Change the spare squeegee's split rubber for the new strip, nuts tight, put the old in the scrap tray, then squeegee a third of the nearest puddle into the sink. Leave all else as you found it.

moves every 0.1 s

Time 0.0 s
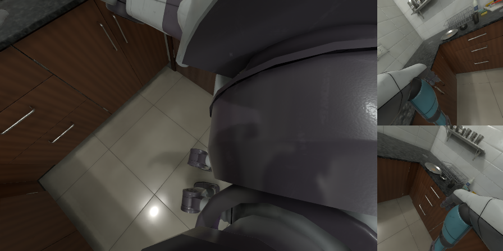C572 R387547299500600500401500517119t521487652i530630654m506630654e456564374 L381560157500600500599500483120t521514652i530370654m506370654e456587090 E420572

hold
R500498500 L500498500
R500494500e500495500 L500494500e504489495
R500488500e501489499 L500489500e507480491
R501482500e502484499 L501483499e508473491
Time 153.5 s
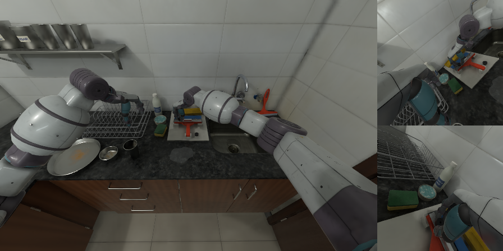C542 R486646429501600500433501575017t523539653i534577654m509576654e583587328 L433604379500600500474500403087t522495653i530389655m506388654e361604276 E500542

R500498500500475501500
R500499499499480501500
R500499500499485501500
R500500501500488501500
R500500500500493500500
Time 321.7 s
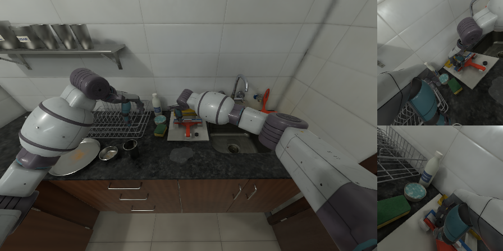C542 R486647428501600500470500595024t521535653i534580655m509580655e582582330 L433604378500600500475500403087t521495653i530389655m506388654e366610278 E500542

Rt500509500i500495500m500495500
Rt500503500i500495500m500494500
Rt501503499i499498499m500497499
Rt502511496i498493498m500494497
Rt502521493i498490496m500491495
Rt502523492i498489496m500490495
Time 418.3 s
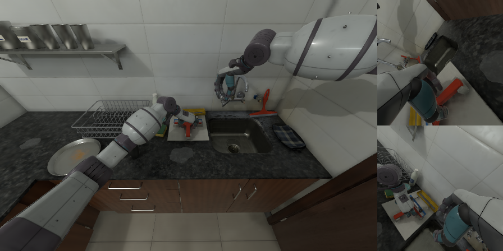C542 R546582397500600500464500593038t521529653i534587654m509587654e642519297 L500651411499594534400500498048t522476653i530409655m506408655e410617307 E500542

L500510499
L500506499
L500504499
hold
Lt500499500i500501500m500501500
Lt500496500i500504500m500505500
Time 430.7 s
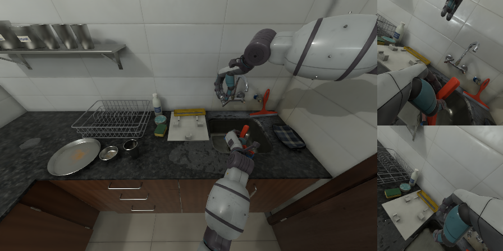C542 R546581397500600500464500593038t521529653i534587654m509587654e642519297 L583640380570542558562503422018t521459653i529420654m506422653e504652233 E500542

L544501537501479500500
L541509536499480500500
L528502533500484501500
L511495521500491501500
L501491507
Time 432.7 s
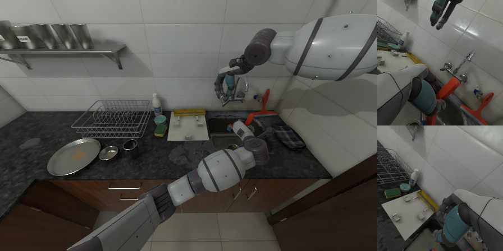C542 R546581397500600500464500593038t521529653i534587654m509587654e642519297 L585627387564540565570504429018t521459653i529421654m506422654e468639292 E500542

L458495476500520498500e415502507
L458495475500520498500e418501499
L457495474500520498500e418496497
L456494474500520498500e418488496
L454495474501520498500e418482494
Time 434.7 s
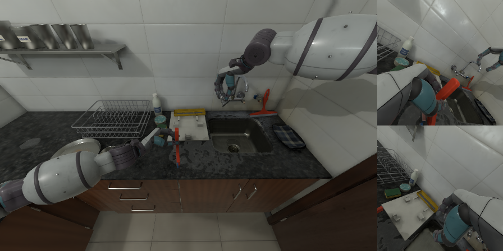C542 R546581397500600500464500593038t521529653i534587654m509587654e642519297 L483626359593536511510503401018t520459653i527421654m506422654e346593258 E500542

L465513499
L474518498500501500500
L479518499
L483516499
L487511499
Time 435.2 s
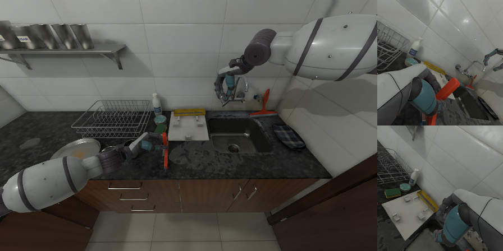C542 R546581397500600500464500593038t521529653i534587654m509587654e642519297 L469634358593536509509503400018t520459653i526421654m506422654e342590250 E500542

L493506499
hold
hold
hold
hold
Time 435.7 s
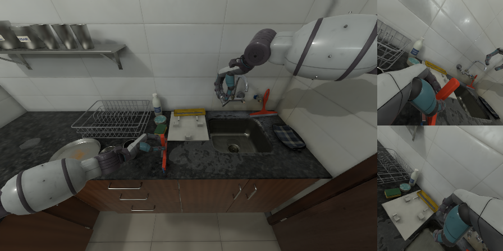C542 R546581397500600500464500593038t521529653i534587654m509587654e642519297 L467635358593536509509503400018t520459653i526421654m506422654e342591248 E500542

L500501500
L500503500
L499505501
L499505501
L500505501
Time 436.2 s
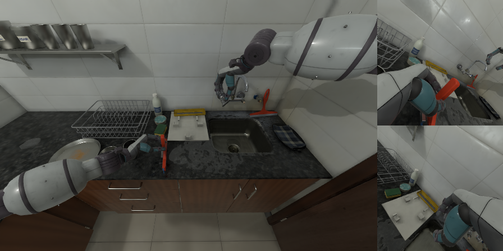C542 R546581397500600500464500593038t521529653i534587654m509587654e642519297 L467637359593536509509503400018t520459653i526421654m506422654e342592248 E500542

L501506501
L500505501500499501500
L499504501
hold
hold
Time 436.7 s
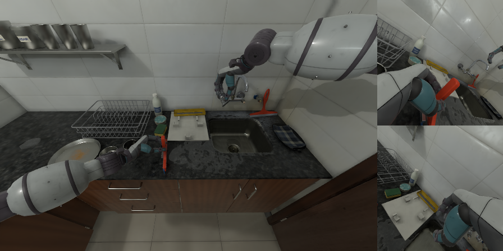C542 R546581397500600500464500593038t521529653i534587654m509587654e642519297 L467639359593536510509503400018t520459653i526421654m506422654e343594248 E500542

hold
hold
hold
hold
hold
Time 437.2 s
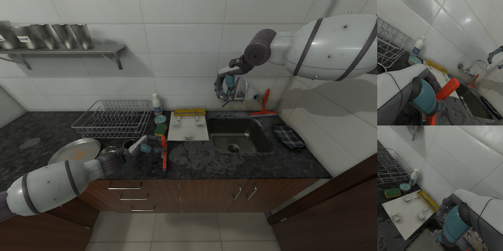C542 R546581397500600500464500593038t521529653i534587654m509587654e642519297 L467639359593536510509503400018t520459653i526421654m506422654e343594248 E500542

L499500500
hold
L500500500
hold
hold
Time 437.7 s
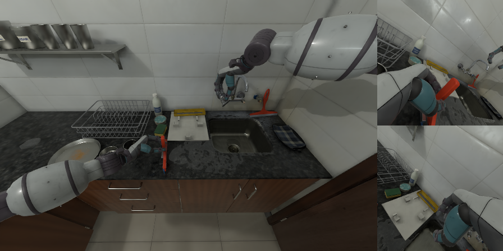C542 R546581397500600500464500593038t521529653i534587654m509587654e642519297 L467639359593536510509503400018t520459653i526421654m506422654e343593248 E500542

L506500500i503529488m500513494
L518500501
L532500501
L542500502i498526489
L549499503501500500500
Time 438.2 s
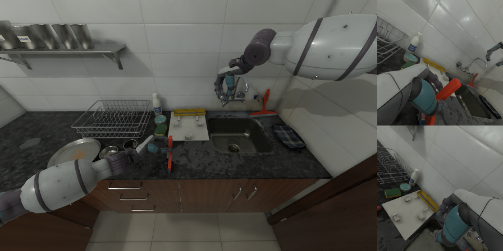C542 R546581397500600500464500593038t521529653i534587654m509587654e642519297 L478640360593536509509502400018t520459653i532421654m505422654e347599254 E500542

L554500503
L555500503
L556500503
L556500502
L556501502
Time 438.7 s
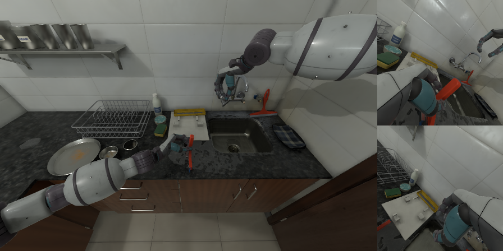C542 R546581397500600500464500593038t521529653i534587654m509587654e642519297 L506640361593536509509503400018t520459653i531421654m505422653e363615266 E500542

L556501502
L556501503
L556500503
L556500503
L557501503500496499500
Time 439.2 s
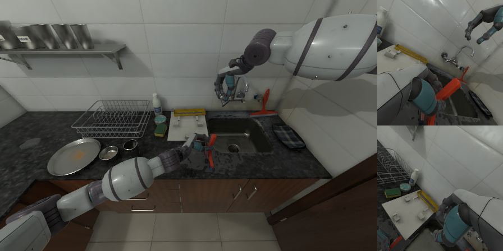C542 R546581397500600500464500593038t521529653i534587654m509587654e642519297 L531640362593537509509503400018t520459653i531421654m505422653e386630276 E500542

L557501505500488499500
L557500507501482500500
L557500510501479500500t506460482i499527489m501512496
L556500515501478499500
L554501519500478499500
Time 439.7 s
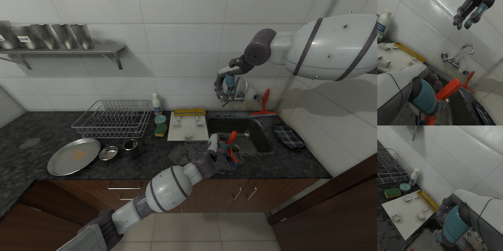C542 R546581397500600500464500593038t521529653i534587654m509587654e642519297 L562640368587537534535503406018t521459653i532421654m505422654e430653269 E500542

L551500524501478500500
L549500527501478500500
L548501530501478500500
L546501533501478500500
L544501536501478500500
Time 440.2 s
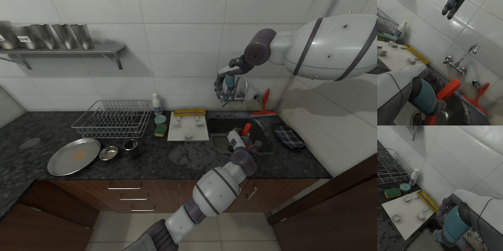C542 R546581397500600500464500593038t521529653i534587654m509587654e642519297 L586640384569536562566502425018t521459653i533421654m505422654e479653263 E500542

L540501540501478500500
L531500532501483501500
L515498517
Lt507460482m501514494
L497499500500499500500
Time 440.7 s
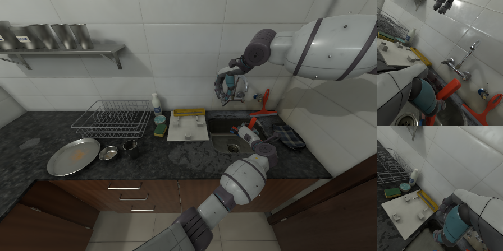C542 R546582397500600500464500593038t521529653i534587654m509587654e642519296 L598640396554536576581503441018t520459653i533421654m506421654e503640269 E500542

hold
hold
L500500501e495500506
Le495500506
Lt508460482
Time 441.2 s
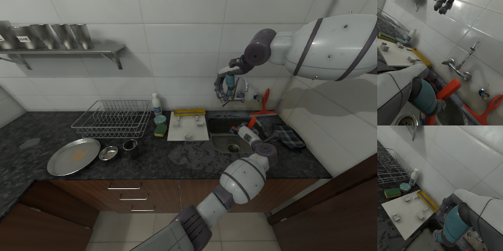C542 R546581397500600500464500593038t521529653i534587654m509587654e642519296 L598640397553536577581503442018t520459653i533422654m506421654e502640271 E500542

hold
L500497499
L501491500e495497510
L501484501e490494518
L499477502e488493522
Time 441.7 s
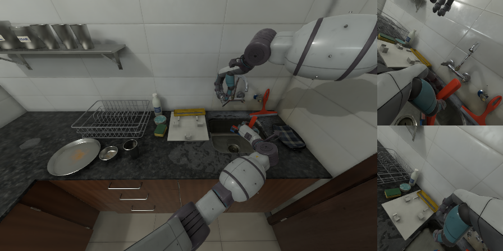C542 R546581397500600500464500593038t521529653i534587654m509587654e642519297 L598637397553536577581503442018t521459653i533421654m506421654e500639274 E500542

L492476498499502500500e480498520
L479480488499508500500e454510520
L466485480499513499500e427516522
L458491475499516499500t509460482i496528488e411513525
L456493474499517499500e409507522
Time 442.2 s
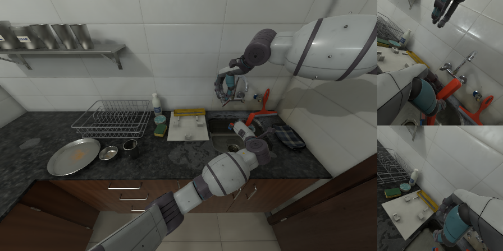C542 R546581397500600500464500593038t521529653i534587654m509587654e642519297 L587628390564536568572502431018t521459653i532421654m506421654e475642285 E500542

L453496472499518499500e410506510
L452497469499519498500e411506499
L452496468499520498500e413502494
L452495469499521499500e418499488
L451495471499521499500e417491489
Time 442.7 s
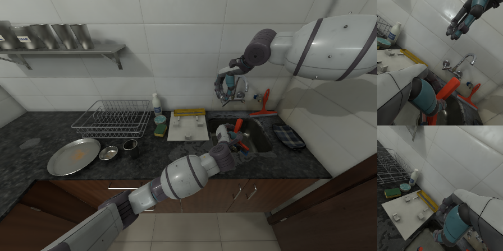C542 R546581397500600500464500593038t521529653i534587654m509587654e642519297 L565626374583536544547499412018t522460653i529421654m506423654e432644285 E500542

L449495473499520498500e413481493
L445494479499515498500e417474494
L443492486499510499500e425472490
L443490491500507500500e432470488
L443492494500506500500e435467486
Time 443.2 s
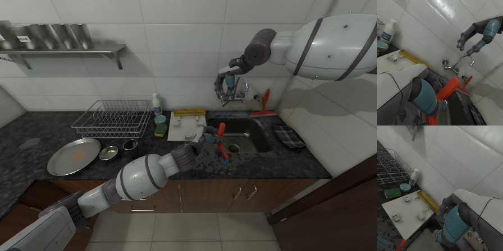C542 R546581397500600500464500593038t521529653i534587654m509587654e642519297 L538623363591535524526498403018t523460653i529421654m506423654e394633280 E500542

L442494495500506500500e437465483
L441493496500505500500e438460480
L441494496500505500500e440457478
L442494497500505500500e444454478
L454497502502507502500t506460482m500511495e456455488
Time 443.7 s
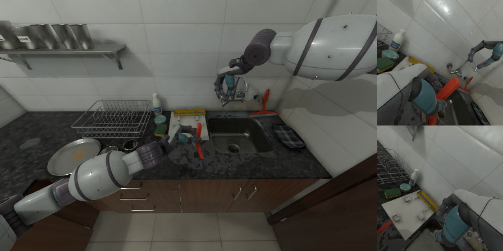C542 R546582397500600500464500593038t521529653i534587654m509587654e642519297 L509620360592535516518498402018t523460653i529421654m506423654e365614270 E500542

L470497508505509505500e469453504
L485499513507511508500e481455517
L492502516509512511500e489457523
L497503517510512512500e495459527
L499502518511512512500e499458530
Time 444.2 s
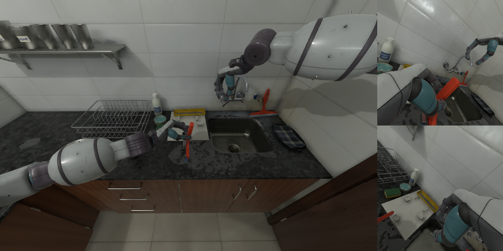C542 R546581397500600500464500593038t521529653i534587654m509587654e642519296 L501621365588547505499512401018t522460653i529421654m505423653e355593276 E500542

L500503517510512512500
L500502517510513512500
L500502517510512512500
L500503518511512512500
L501504517510512512500t505460482
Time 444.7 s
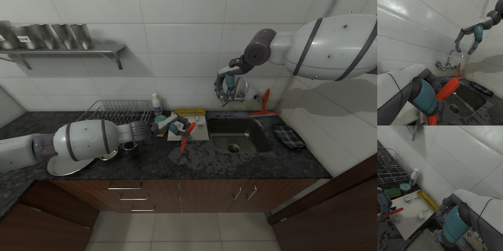C542 R546581397500600500464500593038t521529653i534587654m509587654e642519297 L500624374577563497474527407018t522460653i529421654m505423653e358571292 E500542

L502502516510512513500
L502502517510512513500
L502503517511513513500
L501503518511513513500
L501503517510512513500
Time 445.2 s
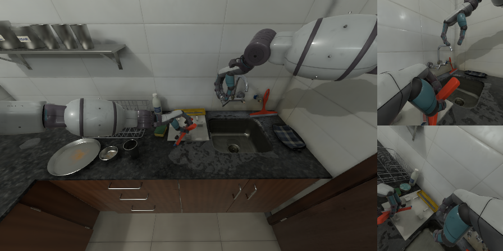C542 R546581397500600500464500593038t521529653i534587654m509587654e642519297 L501627383562579495449536422018t522460653i529421654m505423654e368547307 E500542

L502503517510512512500
L502504516510512512500
L502504516511512512500
L502503515511512513500
L502504515510512513500
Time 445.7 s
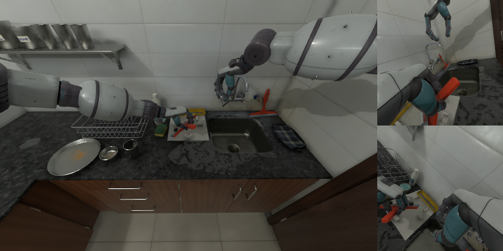C542 R546581397500600500464500593038t521529653i534587654m509587654e642519297 L501629391544590500427535442018t522460653i529421654m505423654e383531317 E500542

L502504516510512513500
L501505516510512512500
L501504515511512512500t504460482
L501505515511512512500
L501505515511512512500
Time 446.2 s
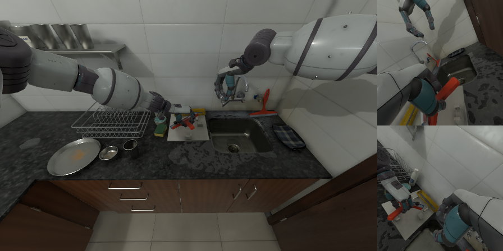C542 R546581397500600500464500593038t521529653i534587654m509587654e642519297 L500633400525596510410527465018t522460653i529421654m505423654e398521324 E500542

L502505515511512512500
L501505515511511512500
L502505514511511512500
L501506513511512512500
L501509510509510510500
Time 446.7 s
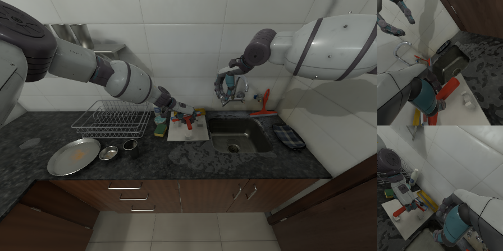C542 R546581397500600500464500593038t521529653i534587654m509587654e642519297 L500636408509597524401512489018t522460653i529421654m505423654e411516328 E500542

L499513508506506507500
L499519505503503504500
L499522503
L500521502
L501517501
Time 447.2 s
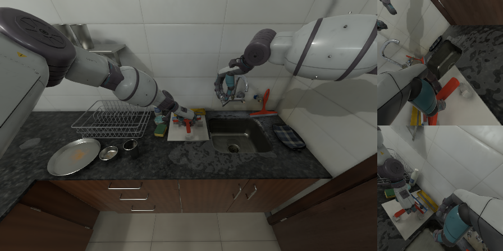C542 R546581397500600500464500593038t521529653i534587654m509587654e642519297 L500645410504596528400505496018t521460653i529421654m505423654e416522331 E500542

L501509501
L500504499501500500500
Lt503460482
hold
L500499500
